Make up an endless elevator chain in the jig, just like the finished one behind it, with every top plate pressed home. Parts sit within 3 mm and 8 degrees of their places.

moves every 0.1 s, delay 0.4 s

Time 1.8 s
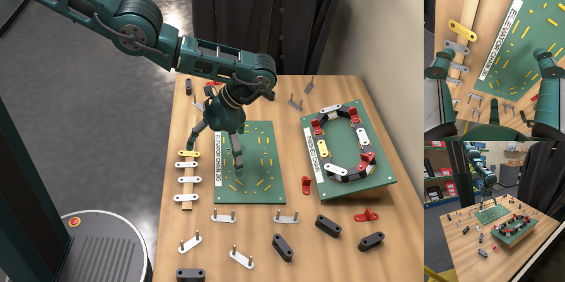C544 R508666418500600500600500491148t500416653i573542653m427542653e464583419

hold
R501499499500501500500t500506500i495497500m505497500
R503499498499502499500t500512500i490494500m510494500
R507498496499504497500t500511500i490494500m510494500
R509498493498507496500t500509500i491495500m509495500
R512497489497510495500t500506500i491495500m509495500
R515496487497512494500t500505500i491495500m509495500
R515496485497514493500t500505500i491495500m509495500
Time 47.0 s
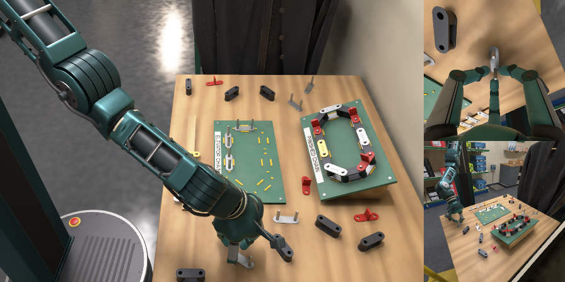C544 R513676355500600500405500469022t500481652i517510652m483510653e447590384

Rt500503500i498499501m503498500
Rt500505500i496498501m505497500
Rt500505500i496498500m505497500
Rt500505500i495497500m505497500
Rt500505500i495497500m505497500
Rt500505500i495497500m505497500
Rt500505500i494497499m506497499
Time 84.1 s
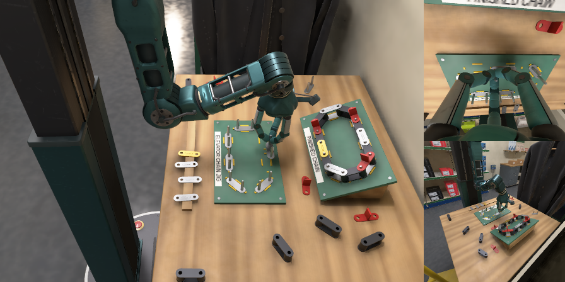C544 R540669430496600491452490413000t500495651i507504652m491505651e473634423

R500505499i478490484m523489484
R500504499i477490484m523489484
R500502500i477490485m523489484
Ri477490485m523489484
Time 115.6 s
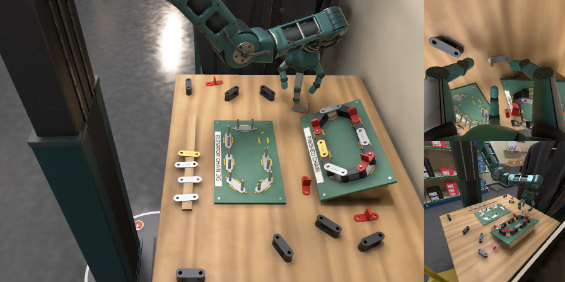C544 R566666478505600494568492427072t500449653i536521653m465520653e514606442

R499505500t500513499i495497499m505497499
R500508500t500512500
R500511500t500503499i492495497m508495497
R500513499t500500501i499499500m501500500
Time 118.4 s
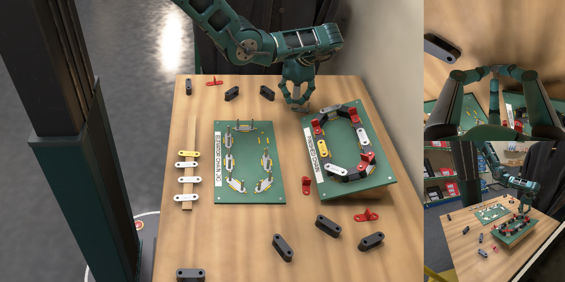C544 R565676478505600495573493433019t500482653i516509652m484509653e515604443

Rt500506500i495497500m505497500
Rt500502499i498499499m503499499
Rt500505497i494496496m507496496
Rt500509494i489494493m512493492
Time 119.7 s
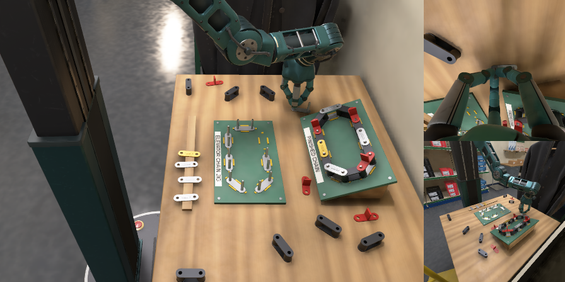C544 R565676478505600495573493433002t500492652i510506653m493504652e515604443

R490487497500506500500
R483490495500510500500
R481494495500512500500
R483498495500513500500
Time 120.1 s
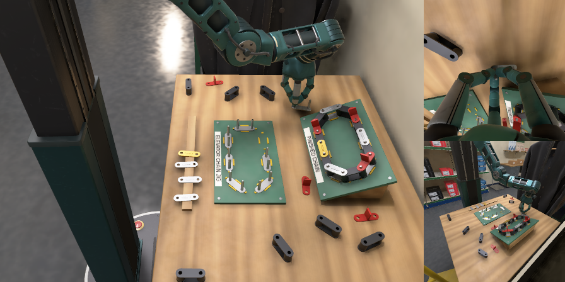C544 R564673478505600496573493432002t500492652i510506653m493504652e514605443

R485500495500514500500
R487500495499514500500
R488500494499513500500
R489500492500513500500
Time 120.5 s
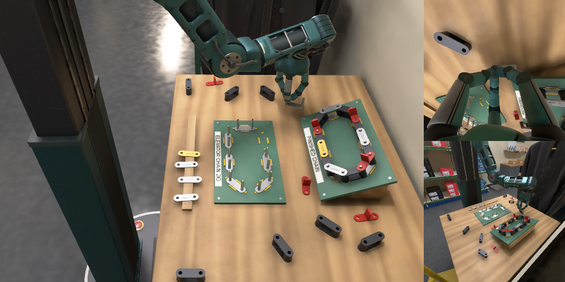C544 R558669476505600495563493422002t500492652i510506653m493504652e506610440

R490500491500513500500
R491500491500514500500i487492491m512494492
R492500491500514500500
R493500491500513499500
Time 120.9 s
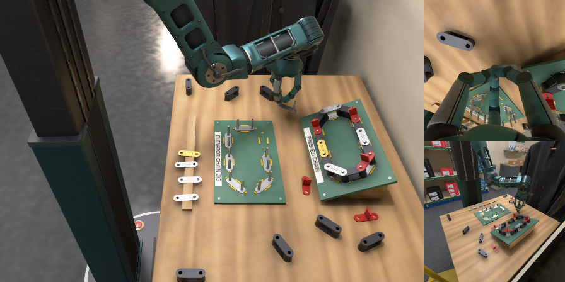C544 R553669474504600493548492412002t500492652i510506653m493504652e498615436

R493500490499513499500
R493500490499513500500
R494500490500513500500i488493493m512494493
R494500489500514500500
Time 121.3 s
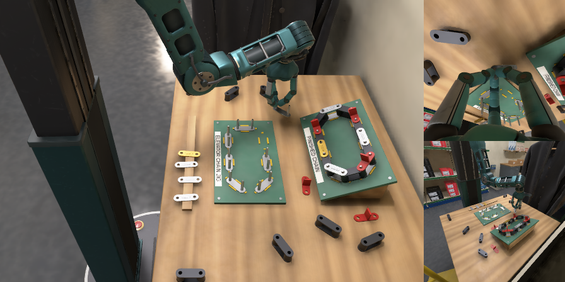C544 R549669470502600493529493405002t500492652i510506652m492504652e492618433

R495500489499514499500
R494500489499513499500i487492492m512494493
R494500489500513500500m512494493
R495500489500513500500m512494493
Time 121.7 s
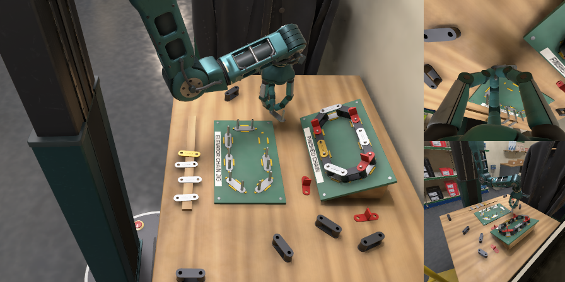C544 R545669466501600492507492401002t500493652i510506652m492504652e485620430

R496501488499513500500m512495493
R496501487499513499500m513495493
R495501486500514499500m513495493
R494500486500514500500m513495493
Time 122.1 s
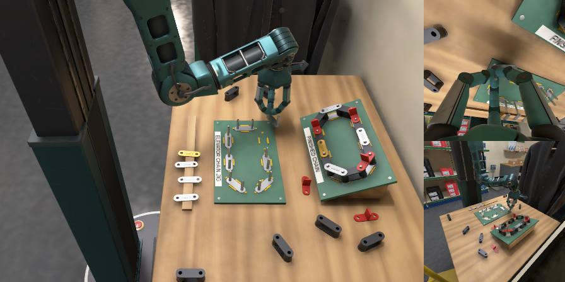C544 R543669461500600491487491401002t500493652i510506652m492504652e480621427

R494501485499513500500m513495493
R494502485499512500500m513495493
R495502485500510500500m513495493
R495502488500507500500m513495492
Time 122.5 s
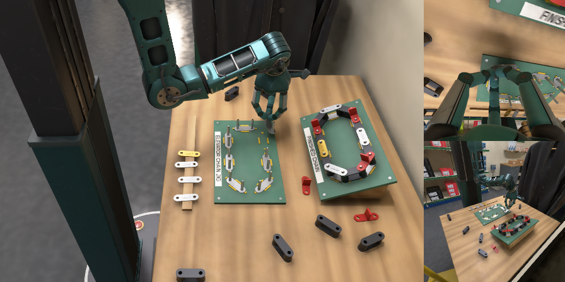C544 R541670455499600491467491406002t500493652i510506652m492504652e474622425

R497503492499505499500m513495492
R498504495m513495493
R499504498500501500500m513495493
R500503499m513495493
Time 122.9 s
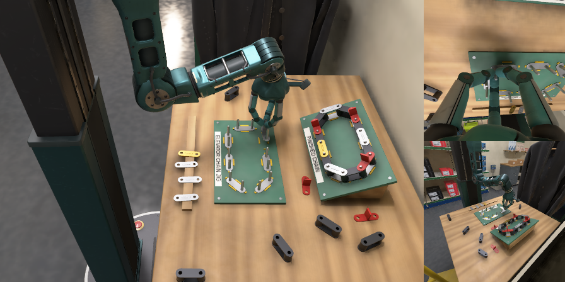C544 R538671449497600492452491413002t500493652i510506652m492504652e468622423

R500502500m513495493
Rm513495493
Rm513495493
Rm513495493
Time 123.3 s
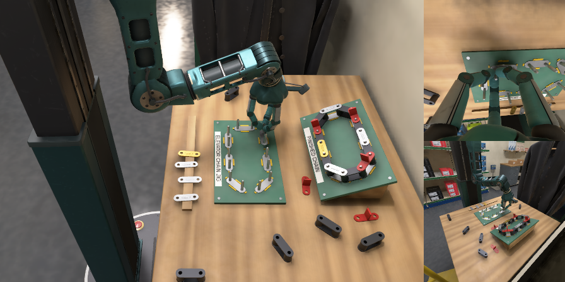C544 R537672447497600491449491415002t500493652i510506652m492504652e466622422

Rm513495493
Rm513495493
Rm513495493
Rm513495493
Rm513495493
Rm513495493
Rt501508496m513495493
Rt501508496m513495493
Rm513496493
Rt501508495m513496493
R501500499501500500500t501508495m513496493
R501501499t501508496m513496493
R501502499501500501500t501508496m513496493
R500502500t501508496m513496493
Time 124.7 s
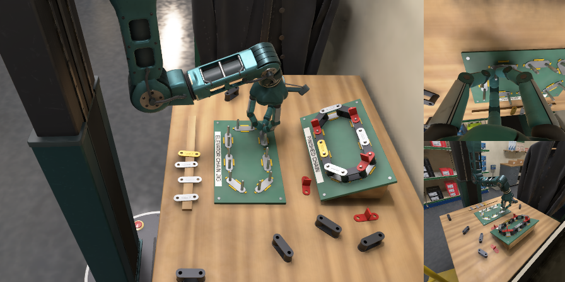C544 R537673447497600491449491414002t500492652i510506652m492504652e466622422

R500502500t501509496m513496493
R500502500t501509496m513496493
R500502500t501508496m513496493
R500502500m513496493
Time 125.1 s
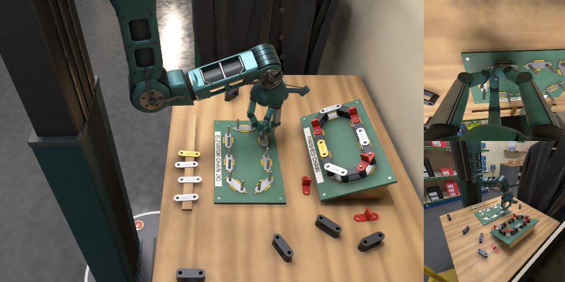C544 R537673447497600492449492414002t500492652i510506652m492504652e466622423

R500502500t501508495m513496493
Rm513496493
Rt501508496m513496493
Rt501508496m513496493
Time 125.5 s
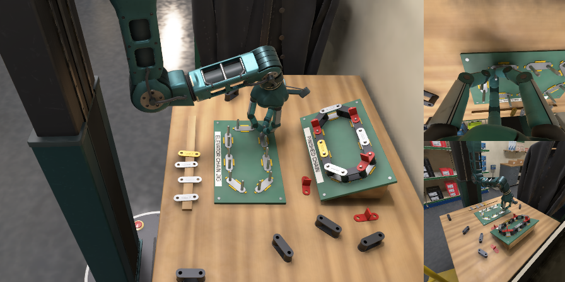C544 R537674447496600493449492414002t500492652i510506652m492504652e466622423

Rt501508496m513496493
Rt501508496m513496493
Rt501508496i486492492m513496493
Rt501506497i490494494m510497495
Rt500502499i496498498m503499498
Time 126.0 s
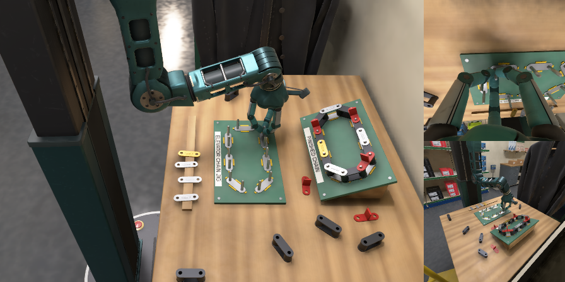C544 R537675447496600493449492414002t500492652i510506652m492504652e466622423

Rt500499500i501500500m499500500
Rt500499500i501501500m499501500
Rt500498500i502501500m499501500
Rt500498500m498501500
Rt500494500i504503500m495503500
Rt500492500i506503500m493504500
Rt500493500i504502500
hold
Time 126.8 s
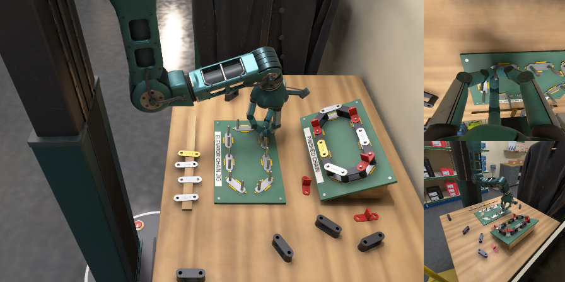C544 R537675447496600493449492414007t500490652i512507652m490506653e466622423

hold
hold
R500497500t500497500i502501500m498501500
R500493500t500492500i507504500m493504500
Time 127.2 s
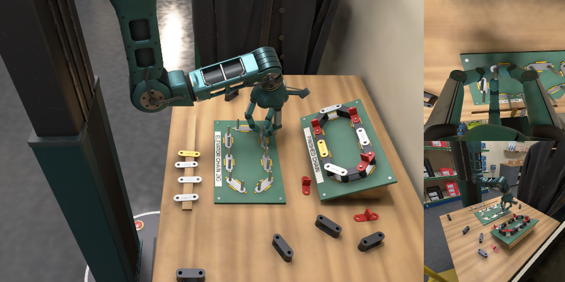C544 R537674447496600493449492414021t500482652i516510652m484509653e466622423

R501486501t500487500i512507500m489507500
R501482504t500489500m490506500
R503483514501496500500
R504487525501492500500
R505492534502488500500
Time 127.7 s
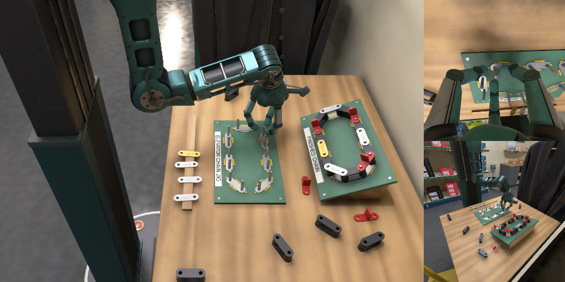C544 R537672447496600493449492414031t500476652i520512652m480512653e466622423

R505497537502486500500
R506499536502484500500
R505500533502484500500
R504500532503484500500
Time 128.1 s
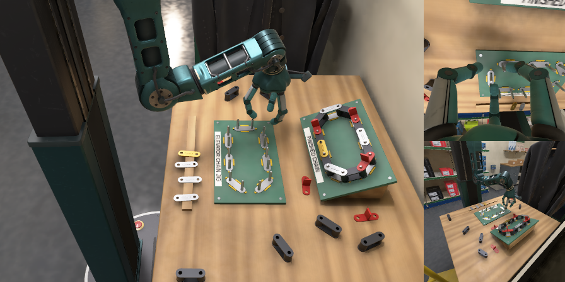C544 R539666454497600493456493410049t500467652i529517652m471517653e470622424

R504500532503484500500
R505500532502484500500
R506500533502485500500
R506500533502486500500
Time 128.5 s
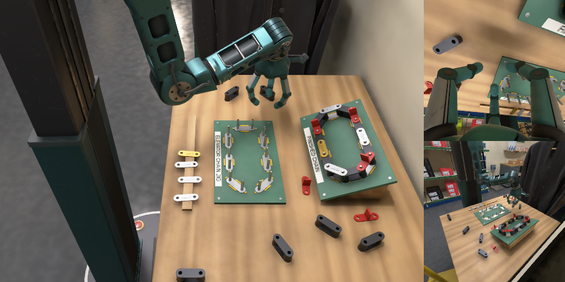C544 R542666470499600495478495403050t500467652i529517652m471517653e479621428

R506501533502487500500
R505503529502489500500
R503505524502493500500
R502510513501496500500
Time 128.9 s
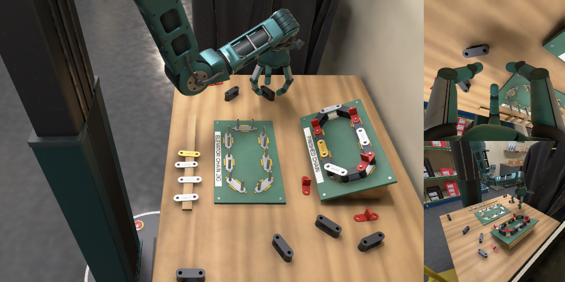C544 R544666482499600497499497400050t500467652i529517652m471517653e487619434

R501513504
R501512500
R501510500
R501507500
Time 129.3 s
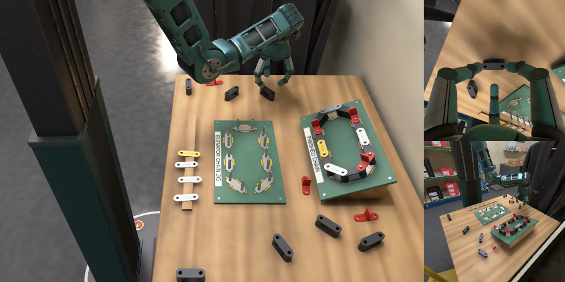C544 R546667495500600500515500401050t500467652i529517652m471517653e494615441

R500505500
hold
hold
hold
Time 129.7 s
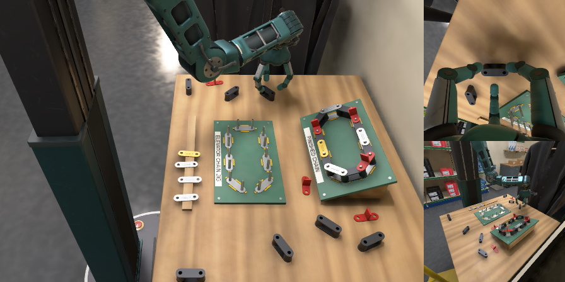C544 R547673496500600500516500401050t500467652i529517652m471517653e495615442

hold
hold
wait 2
R500502499
R501504499501500500500
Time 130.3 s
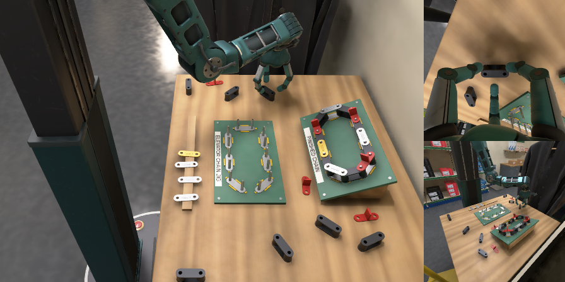C544 R547673496500600500516500401050t500467652i529517652m471517653e495615441

R501506499
R500506500
R500505500
R500504500
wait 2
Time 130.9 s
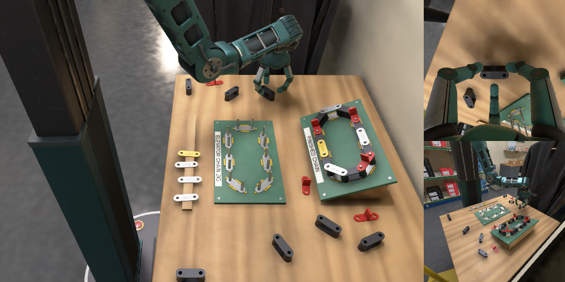C544 R547675495500600501516501401050t500467652i529517652m471517653e495615441

R500500500
hold
hold
Rt500505500i495497500m505497500
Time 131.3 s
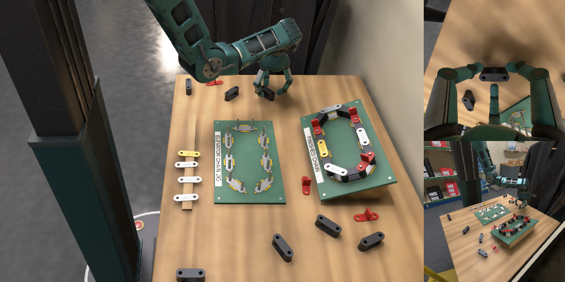C544 R547677495500600501516501401050t500467652i529517652m471517653e495615441

Rt500511500i490495500m510494500
Rt500512500i490494500m511494500
Rt500512500i489494500m511494500
Rt500512500i489494500m511493500
Rt500503499i498499499m504498498
Rt500505496i493496495m511494493
Rt500508494i488493491m518489488
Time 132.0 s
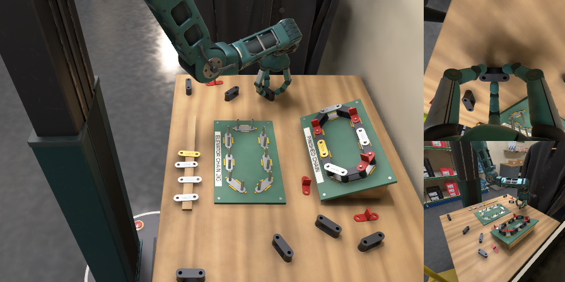C544 R547677495500600501516501401032t500476653i521512653m479512653e495615441

Rt500510494i486492491m520489488
Rt500509496i488493494m514492493
Rt500502500i499499500m502499500
Rt500498502i501501502m498501502
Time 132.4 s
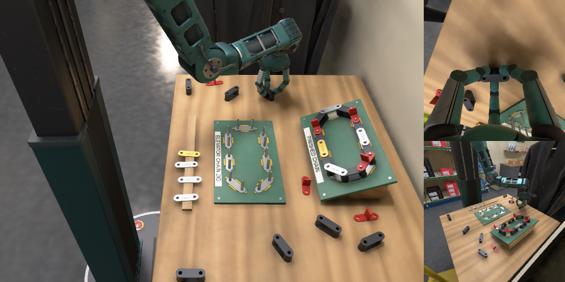C544 R547677495500600501516501401023t500482652i517510653m481511654e495615441

Ri502501502m498501502
Rt500498504i504502505m497502505
hold
Rt500501502i500500503
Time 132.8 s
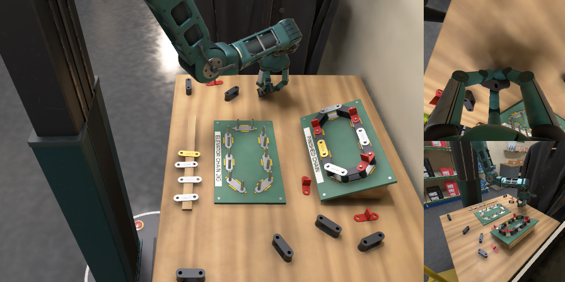C544 R547677495500600501516501401000t500491648i507504647m494504647e495615441

Rt500502499i497498499m503498499
Rt500506497i492495495m509495495
Rt500504497i494497496m508495495
Rt500504499i497498499m506496497
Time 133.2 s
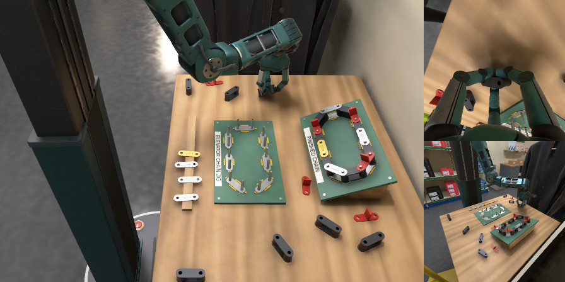C544 R547677495500600501516501401008t500488652i511507652m490506652e495615441

Rt500501500i499500500m503498499
hold
hold
hold
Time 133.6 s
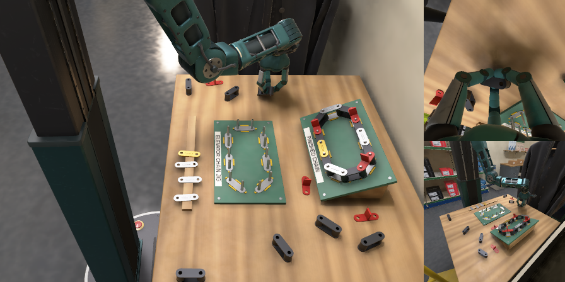C544 R547677495500600501516501401000t500491651i507504650m493504651e495615441

hold
hold
hold
hold
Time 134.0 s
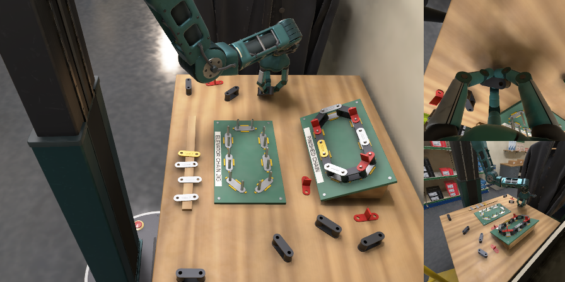C544 R547677495500600501516501401001t500490652i507504651m492504652e495615441

R500500500
R500501500
R500503500
R500503500
R499503500
R500503500m502499499
R500503500
R500502500
